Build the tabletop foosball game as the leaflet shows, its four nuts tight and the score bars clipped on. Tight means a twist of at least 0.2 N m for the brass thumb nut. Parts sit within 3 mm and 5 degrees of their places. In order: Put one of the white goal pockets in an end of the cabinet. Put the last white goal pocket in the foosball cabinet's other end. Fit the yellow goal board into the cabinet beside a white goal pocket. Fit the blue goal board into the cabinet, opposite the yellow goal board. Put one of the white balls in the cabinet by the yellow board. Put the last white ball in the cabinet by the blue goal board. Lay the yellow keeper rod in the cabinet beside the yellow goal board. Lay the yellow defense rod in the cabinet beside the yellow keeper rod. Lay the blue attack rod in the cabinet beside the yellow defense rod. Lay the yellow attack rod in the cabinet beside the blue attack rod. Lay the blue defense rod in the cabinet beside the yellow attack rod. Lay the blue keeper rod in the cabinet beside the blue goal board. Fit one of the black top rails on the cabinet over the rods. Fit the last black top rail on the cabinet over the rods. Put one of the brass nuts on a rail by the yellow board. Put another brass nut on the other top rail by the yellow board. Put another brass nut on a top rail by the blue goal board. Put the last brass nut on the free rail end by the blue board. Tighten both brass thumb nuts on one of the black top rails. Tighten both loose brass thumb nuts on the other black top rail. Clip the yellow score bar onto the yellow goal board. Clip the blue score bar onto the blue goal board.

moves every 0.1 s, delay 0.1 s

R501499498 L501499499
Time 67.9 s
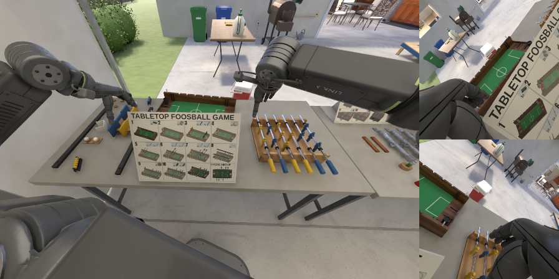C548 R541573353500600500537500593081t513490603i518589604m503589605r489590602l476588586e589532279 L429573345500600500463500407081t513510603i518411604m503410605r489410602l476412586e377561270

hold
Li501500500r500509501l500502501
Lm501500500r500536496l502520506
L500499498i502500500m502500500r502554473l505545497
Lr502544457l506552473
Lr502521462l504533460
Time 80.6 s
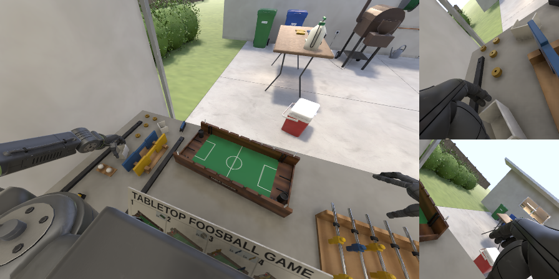C548 R619598285502591541503459591081t513490603i518589604m503589605r489590602l476588586e614555173 L390638357500600500509500400074t513504604i520418606m505417605r492467555l482467549e377555271

hold
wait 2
Lt500497500i500502500m500502500
Lt500495500i500504500m500505500
Lt500495500i500504500
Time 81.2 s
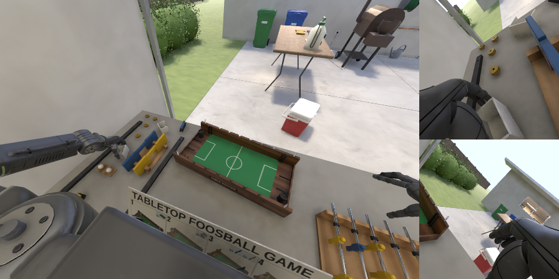C548 R619598285502591541503459591081t513490603i518589604m503589605r489590602l476588586e614555173 L390639357500600500509500400071t513502605i520419606m505418605r492467555l482467549e377555272

L500499499500500499500t500495500i500504500m500505500
Lt500495500i500504500m500505500
Lt500495500i500504500m500505500
Lt500495500i500504500m500505500
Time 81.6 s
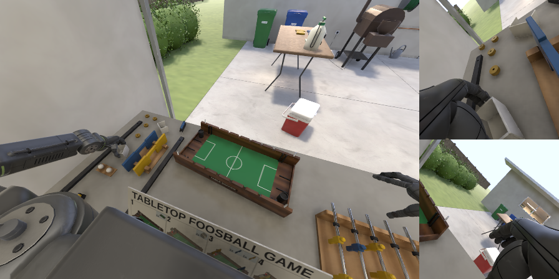C548 R619598285502591541503459591081t513490603i518589604m503589605r489590602l476588586e614555173 L390639357501600500509500400059t513496605i520424606m505425605r492467555l482467549e377555272

Lt500495500i500504500m500505500
Lt499500500i500504500m500500499
L500497499t500496500i500501500m500501500
L500493500t500489500i500503500m500504499r500499498l501500499
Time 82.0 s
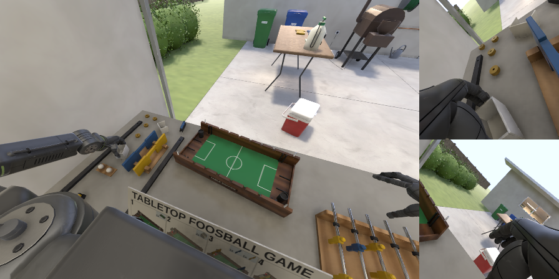C548 R619598285502591541503459591081t513490603i518589604m503589605r489590602l476588586e614555173 L390639357501600500509500400056t513496604i520427605m505427605r492467555l482467549e377555272

L500480500t501482499i500506500m500508499r500500497l501500498
L501465500t501482499i499507500m500509499
L502444499t501483498i499509500m500510499r500500498l501500498e496495476
Re501499500 L505428498500501500500r500500498l501500498e496495473
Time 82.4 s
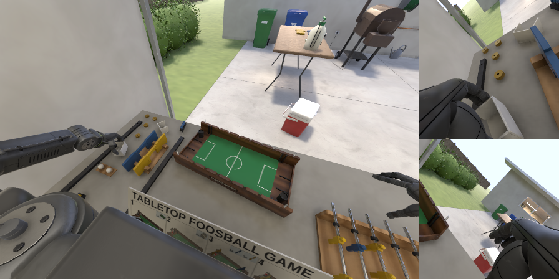C548 R619598285502591541503459591081t513490603i518589604m503589605r489590602l476588586e614555173 L390632357501600500510500400053t513493605i520427605m505427605r492467553l482467548e377554270

Re499503500 L516420496500502500500r500500498e496495476
L530423494500505500500r500500498l500500498e499496483
L551437490500507500500e500497494
L568454488500510500500r500500498l500500498e500500504
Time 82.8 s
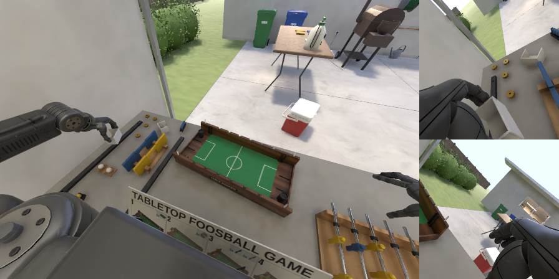C548 R619598285502591541503459591081t513490603i518589604m503589605r489590602l476588586e614555173 L396608356500600500507500400053t513493604i519428606m505428605r492467551l483467545e375552262

L581474485499511500500e502501516
L587487484499511500500e503502527
L590495483500511500500r500499499l500499499
L590498483500511499500
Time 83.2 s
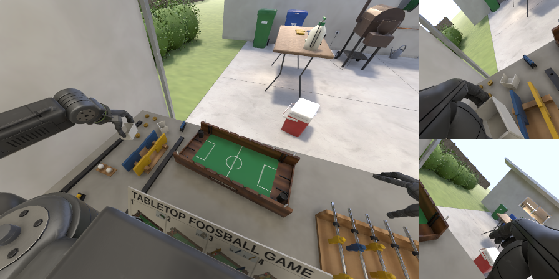C548 R619597285502591541503459591081t513490603i518589604m503589605r489590602l476588586e614555173 L421598351500600500495500400053t513493604i519428606m505428605r492467549l482467544e376552265

L590499480500511499500
L589500478500510499500
L590500478500510499500r500499499l500499500
L591499481500509499500
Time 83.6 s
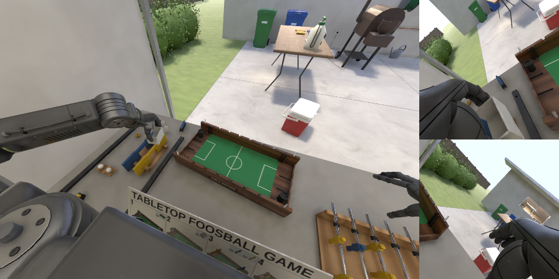C548 R619597285502591541503459591081t513490603i518589604m503589605r489590602l476588586e613555173 L450598345500600500484500401053t513493604i519428606m505428605r492466548l482466543e379553281

L592498482500509499500e552503582
Re500503500 L592499482499509499500e564488581
L590500480500508499500i500508500r499499499e575471573
L588501478500508500500e585460564
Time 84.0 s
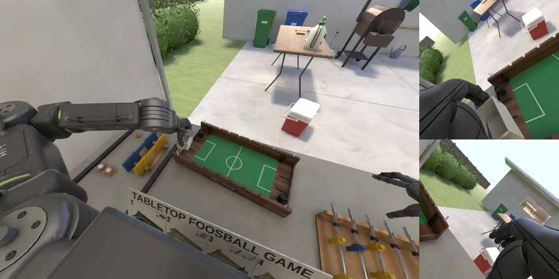C548 R619598285502591541503459591081t513490603i518589604m503589605r489590602l476588586e613555173 L480599339501600499474500403053t513493604i519428606m505428605r492465548l482465543e395554306

L585500475501507500500e592455552
Re500502500 L585499473500507500500e600447538
L585497474500506500500e605443522
L587496476500506500500e607444507
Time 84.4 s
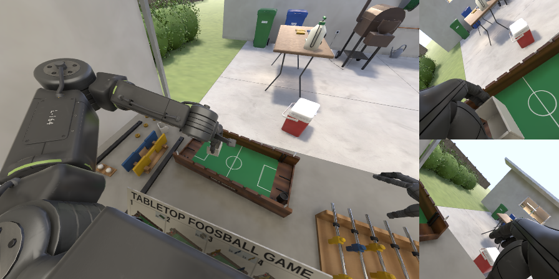C548 R619598285502591541503459591081t513490603i518589604m503589605r489590602l476588586e613555173 L508599331500600500467500406053t513493604i520428606m505427605r491464547l482465543e424540325

L587496478500506499500e601460497
L587497478500507499500e593480492
Re500503500 L587497478500507499500e585497489
L588496477500507499500e581507485
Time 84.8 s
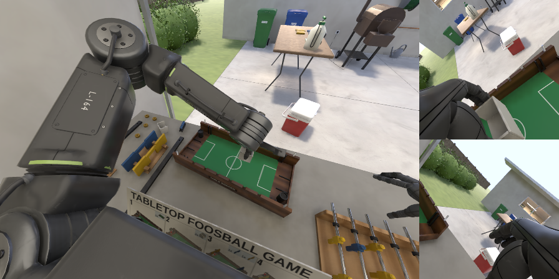C548 R619598285502591541503459591081t513490603i518589604m503589605r489590602l476588586e613555173 L536598324499600500461499408053t513493604i520428606m505427605r491464547l482465543e457526327

L587502475500507498500e578516481
L584512473500507498500e572534482
L573532475500506498500e561562487
Re500503500 L558550480500505498500e548583491
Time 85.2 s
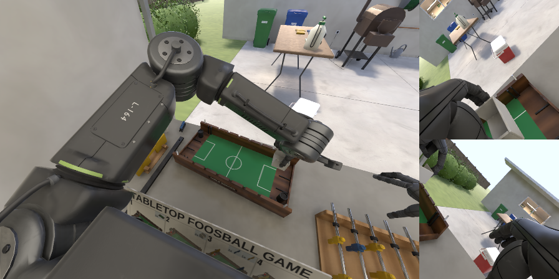C548 R619598285502591541503459591081t513490603i518589604m503589605r489590602l476588586e613555173 L561599318499600500455500411053t513493604i520428606m505427605r491464547l482465543e483529321

L537563488e529591493
Re500503500 L519567494e513587493
L506559497e501573494
L500547499e497557494
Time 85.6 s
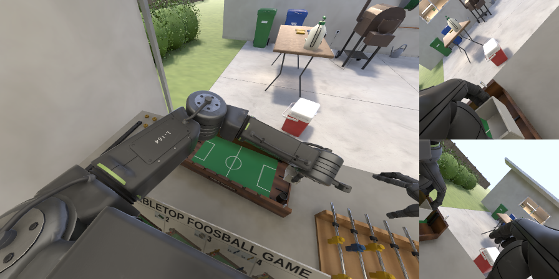C548 R619598285502591541503459591081t513490603i518589604m503589605r489590602l476588586e612555173 L577619312499600500451500413053t513493604i520428606m505427605r491464547l482465543e495555318

L498530500
hold
hold
hold
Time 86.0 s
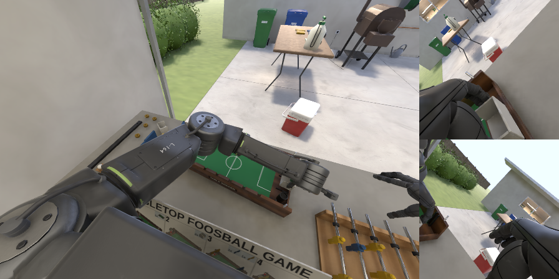C548 R619598285502591541503459591081t513490603i518589604m503589605r489590602l476588586e612555173 L578628312500600500451500413053t513493604i520428606m505427605r491464547l482465543e495569316

hold
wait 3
L497499500t502482499
hold
hold
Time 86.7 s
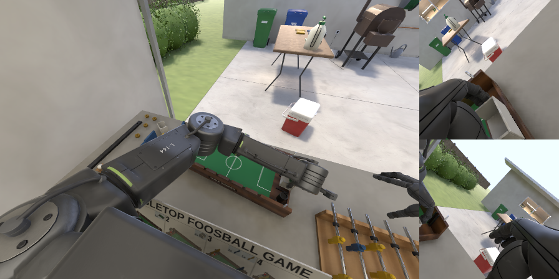C548 R619598285502591541503459591081t513490603i518589604m503589605r489590602l476588586e612555173 L577629312500600500451500413053t513493604i520427606m505427605r491464547l482465543e494570317

hold
hold
L498501502496500502500
L497503505493500503500
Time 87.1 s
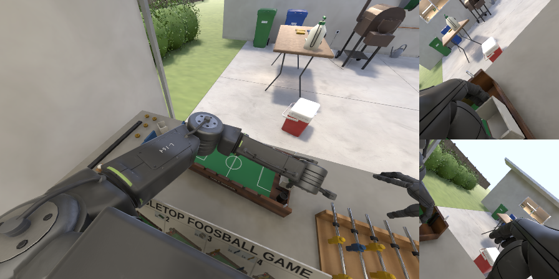C548 R619598285502591541503459591081t513490603i518589604m503589605r489590602l476588586e613555173 L577629312500600500451500413053t514493605i520427606m505428605r491464547l482465543e494570317

L496505506492500504500
L496507505492501503500
L497508503493501503500t500483498
L499509502494500503500
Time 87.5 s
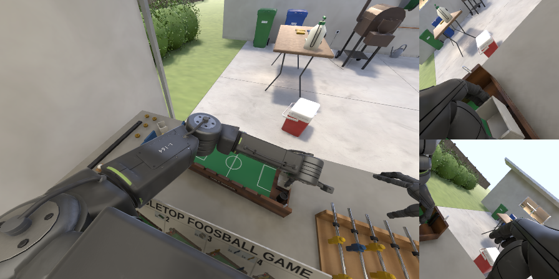C548 R619598285502591541503459591081t513490603i518589604m503589605r489590602l476588586e613555173 L576631314496600491451491413053t514493605i520427606m505428605r491464547l482465543e493570317

L499508501
L500506500
L500504499
L500503499
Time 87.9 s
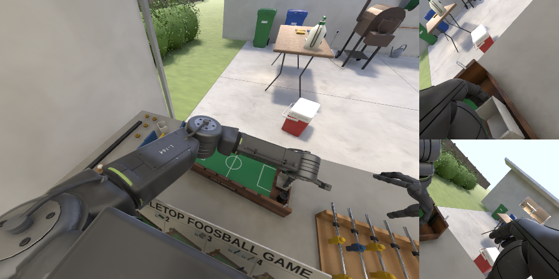C548 R619598285502591541503459591081t513490603i518589604m503589605r489590602l476588586e612555173 L576633314494599487451486414053t514493605i520427606m505428605r491464547l482465543e494572316

L501502501
L501501502501500499500
L500502500505500497500e500506498
L498503498509500495500e495512499
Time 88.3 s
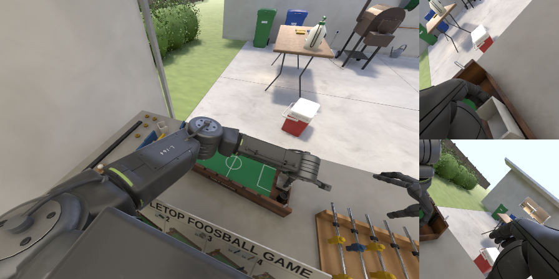C548 R619598285502591541503459591081t513490603i518589604m503589605r489590602l476588586e613555173 L577634315494599488451486414053t513494605i520428606m505428605r491464547l482465543e494573316

L497504497510500494500t500481498i500506499m500507499
L496504497509500495500
L497503498506500497500
hold
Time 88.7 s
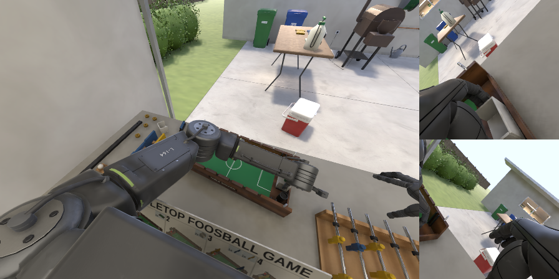C548 R619598285502591541503459591081t513490603i518589604m503589605r489590602l476588586e613555173 L576635314500600497451498413053t513494604i520429605m505429605r491464547l482465543e493576316

L499501499
hold
hold
Re502495500 L499499500
hold
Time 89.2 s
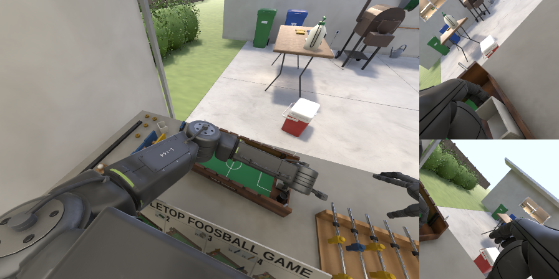C548 R619598285502591541503459591081t513490603i518589604m503589605r489590602l476588586e613555173 L576635314500600499451499413053t513494604i520428605m505428605r491464547l482465543e493576316

hold
hold
hold
hold
hold
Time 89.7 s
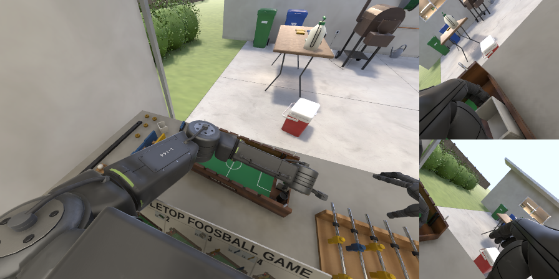C548 R619598285502591541503459591081t513490603i518589604m503589605r489590602l476588586e613554173 L576635314500600499451499413055t513495604i520428605m505428605r491464547l482465543e493576316

hold
Lt500487499i499505500m500505499
Lt500496500i500501500m500502500
Lt500501500i500499500m500499500
Lt500501500i500498500m500499500
Lt500501500i500498500m500498500
Lt500502500i500497500m500497500
Lt500506500i500494500m500494500r500500501l500500501
Lt500507500i500493500m500492500
Lm500494500r500502505l500501504
Lt499502500r500501503l500501503
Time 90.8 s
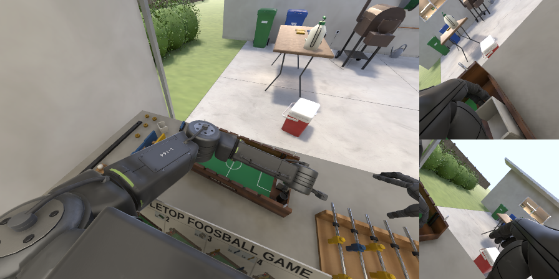C548 R619598285502591541503459591081t513490603i518589604m503589605r489590602l476588586e613554173 L576635314500600499451499413068t513502604i520421605m505421605r491464548l482465544e493576316

L499495499r501502504
L499481500r500501503l501501503
L498462502t500499500r500501503e498478508
L498439503r500500503e500452512
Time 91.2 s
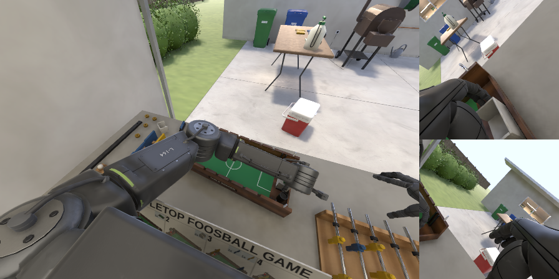C548 R619598285502591541503459591081t513490603i518589604m503589605r489590602l476588586e613554173 L576634314500600499451500413073t512504604i520419605m506418605r492467553l482467547e492575316

L494423504500499500500l500500501e500429513
L481418511500496500500l500500501e488418515
L463426520500492500500e474412514
L442447534500488501500e457414513
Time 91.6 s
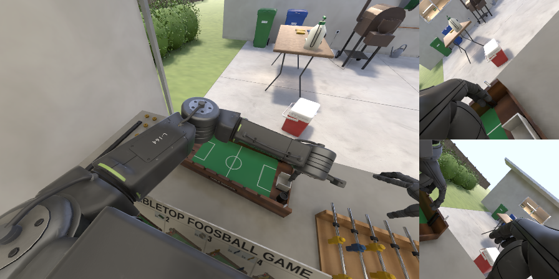C548 R619598285501591541503459591081t513490603i518589604m503589605r489590602l476588586e613554173 L575612316501600500452500412072t513503604i520419605m506418605r492467555l482467550e491557321

L426467544500485501500e447416507
L416482549500483501500e440429503
L412489550499482501500e438441498
L413493549499481501500e437462499
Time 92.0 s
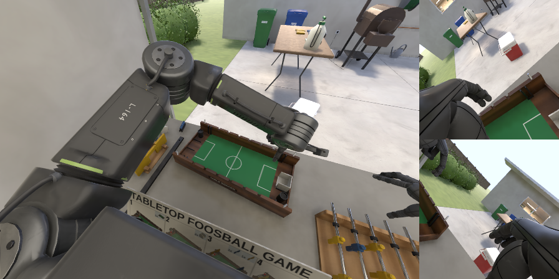C548 R619598285501591541503459591081t513490603i518589604m503589605r489590602l476588586e613554173 L555599328501600501464501407072t513503604i520419605m506418605r492467556l482467550e476530324

L414496548499481501500e435479501
L414500549499481501500e432494502
L413503550500482501500e429506502
L413504549500482501500e430512499
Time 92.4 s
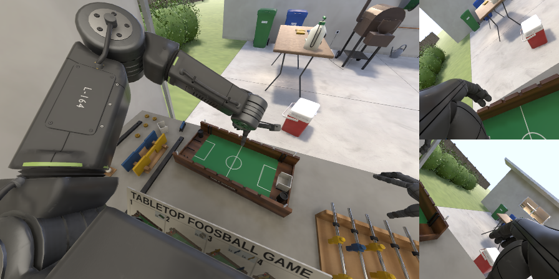C548 R619598285501591541503459591081t513490603i518589604m503589605r489590602l476588586e613554173 L528597344501600500484500401072t513503604i520419605m505418605r492467556l482467550e454521325

L414503548500482501500e434513495
L412501549500482501500e437511489
L411501550500482501500e441513486
L411501549500482501500e441521484
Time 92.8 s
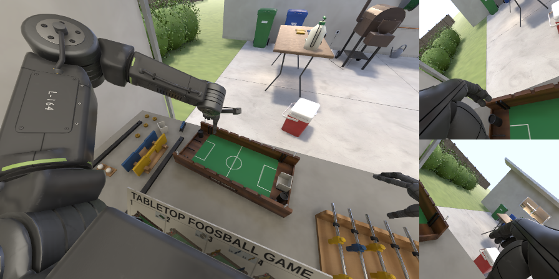C548 R619598285502591541503459591081t513490603i518589604m503589605r489590602l476588586e613554173 L501598360501600500504500400072t513503604i520419605m505418605r492467556l482467550e432524323

L412502548500482501500e448526485
L413504549500482501500e456528486
L413505551500482501500e465529488
L413504551501482501500e474524490
